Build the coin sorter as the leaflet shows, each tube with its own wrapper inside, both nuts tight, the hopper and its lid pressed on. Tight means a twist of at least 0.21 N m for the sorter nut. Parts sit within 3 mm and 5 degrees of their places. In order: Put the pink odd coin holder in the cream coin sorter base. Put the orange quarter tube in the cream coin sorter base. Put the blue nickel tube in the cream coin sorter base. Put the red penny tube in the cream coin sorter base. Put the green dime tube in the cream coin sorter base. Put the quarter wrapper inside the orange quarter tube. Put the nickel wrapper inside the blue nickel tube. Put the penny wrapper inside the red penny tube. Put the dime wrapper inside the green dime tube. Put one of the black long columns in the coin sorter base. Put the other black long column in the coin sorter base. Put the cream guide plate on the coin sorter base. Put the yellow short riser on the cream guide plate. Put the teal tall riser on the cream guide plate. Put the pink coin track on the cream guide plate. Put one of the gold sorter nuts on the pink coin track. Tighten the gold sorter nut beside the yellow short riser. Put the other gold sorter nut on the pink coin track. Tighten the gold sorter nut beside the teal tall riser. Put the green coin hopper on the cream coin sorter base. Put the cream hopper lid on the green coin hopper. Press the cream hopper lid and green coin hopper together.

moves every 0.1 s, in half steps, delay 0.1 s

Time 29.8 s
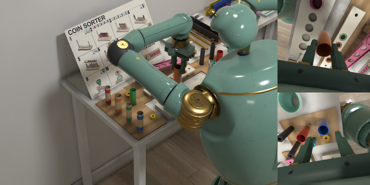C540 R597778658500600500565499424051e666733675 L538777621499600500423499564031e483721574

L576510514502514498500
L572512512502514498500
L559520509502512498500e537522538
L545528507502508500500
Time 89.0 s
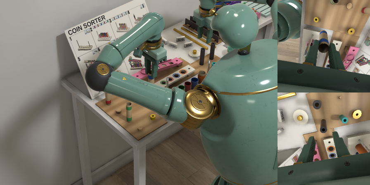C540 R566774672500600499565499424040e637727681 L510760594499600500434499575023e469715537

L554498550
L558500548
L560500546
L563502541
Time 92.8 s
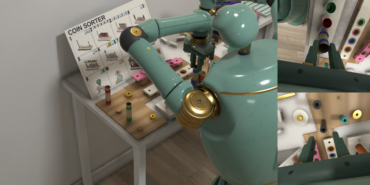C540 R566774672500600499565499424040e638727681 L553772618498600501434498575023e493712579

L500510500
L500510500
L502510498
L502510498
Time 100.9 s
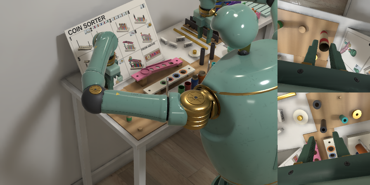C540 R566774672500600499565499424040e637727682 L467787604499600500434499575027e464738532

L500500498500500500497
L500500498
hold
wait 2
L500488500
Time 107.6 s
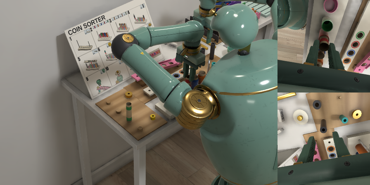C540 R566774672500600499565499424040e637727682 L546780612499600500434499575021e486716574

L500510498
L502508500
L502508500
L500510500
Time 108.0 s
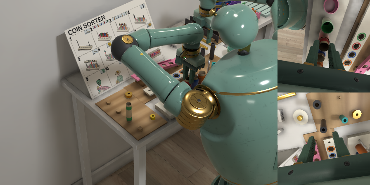C540 R566774672500600499565499424040e637727682 L546783612499600500434499575021e486718575

L500512498
L500512498
L500510498
L500498500
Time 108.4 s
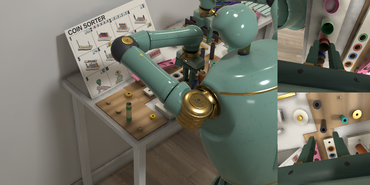C540 R566774672500600499565499424040e637727682 L546785612499600500434499575022e485719575

hold
hold
L502498498
hold
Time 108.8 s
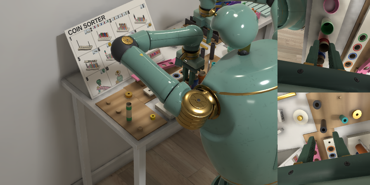C540 R566774672500600499565499424040e637727682 L546785612499600500434499575021e485719575

hold
L500500500500500500513
hold
hold
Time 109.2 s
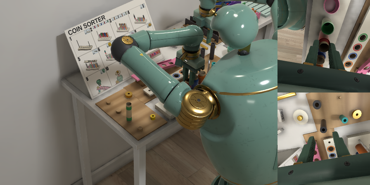C540 R566774672500600499565499424040e637727682 L546785612499600500434499575023e485719575

hold
L500494498
L500486498
L502476498
L502464498
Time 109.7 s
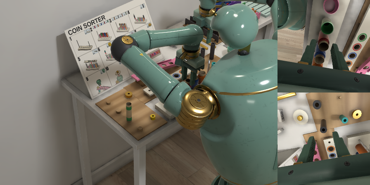C540 R566774672500600499565499424040e637727682 L546784612499600500434499575034e485718575

L500458500
L500466500
L500478500
hold
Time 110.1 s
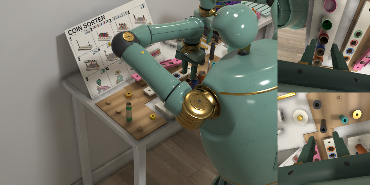C540 R566774672500600499565499424040e637727682 L546776612499600500434499576034e486713573

hold
L502498498
hold
L498498498
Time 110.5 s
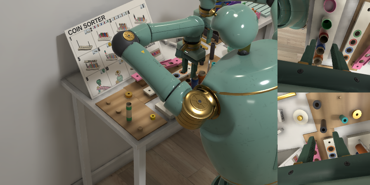C540 R566774672500600499565499424040e637727682 L546775612499600500434499575034e486712573

L488498501
L474496503
L456492503
L442490503
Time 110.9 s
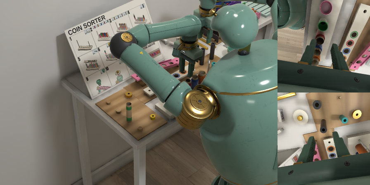C540 R566774672500600499565499424040e637727682 L542774613499600500434499576034e485712571

L436490505
L436490503500500500500
L439492495
L442494482
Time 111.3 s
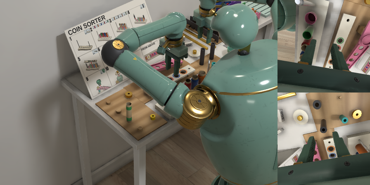C540 R566774672500600499565499424040e638727682 L528772613500600500434500575034e478714563

L444496470500500500500
L447498462
L449498457
L451498457
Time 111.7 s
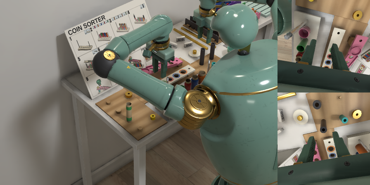C540 R566774672500600499565499424040e638727682 L517772608500600500434500575034e472717552

L451500455
L450502453
L452504451
L454506451
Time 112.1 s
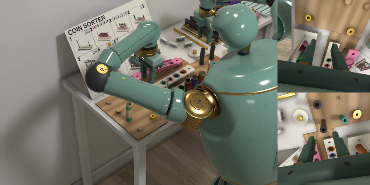C540 R566774672500600499565499424040e638727682 L505772597500600500434500575034e467720537

L456506451
L458506450
L460508450
L463514454
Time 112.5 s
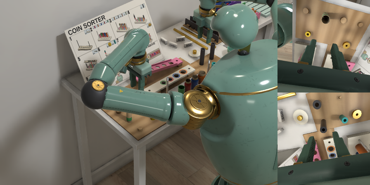C540 R566774672500600499565499424040e638727682 L495773586500600500434500575034e466724523

L468524463
L477534474
L488546485
L497548494
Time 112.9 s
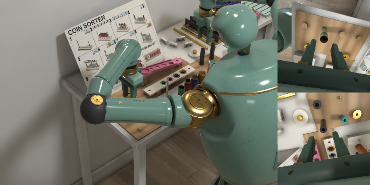C540 R566774672500600499565499424040e638727682 L489779580500600500434500575034e466730512

L500536498
L500520500
L500508500
hold
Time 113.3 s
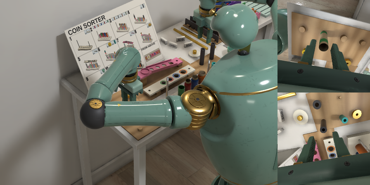C540 R566774672500600499565499424040e637727682 L488787579500600500434500575034e465734511

hold
L500498498502500500497
L500498498500500500509
L502500500500500500497
hold
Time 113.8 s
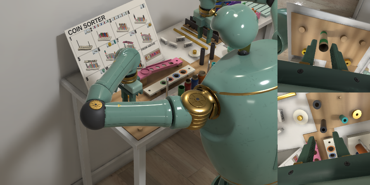C540 R566774672500600499565499424040e637727682 L488787579500600500434500575033e465734511

hold
L500498498500500500497
hold
L500498500500500500497
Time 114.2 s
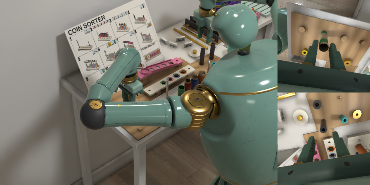C540 R566774672500600499565499424040e637727682 L488787579500600500434500575025e465734511

hold
L502500500500500500497
hold
hold
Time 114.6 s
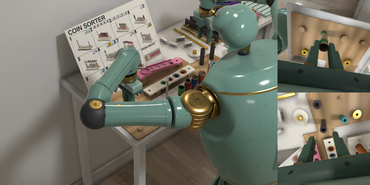C540 R566774672500600499565499424040e637727682 L488787579500600500434500575020e465734511

L500500498
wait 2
L500490500
L500476500
L502456500
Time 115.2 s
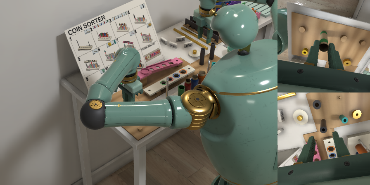C540 R566774672500600499565499424040e637727682 L488786579500600500434500575020e465734511

L502440500
L502434502
L507436505
L520448516
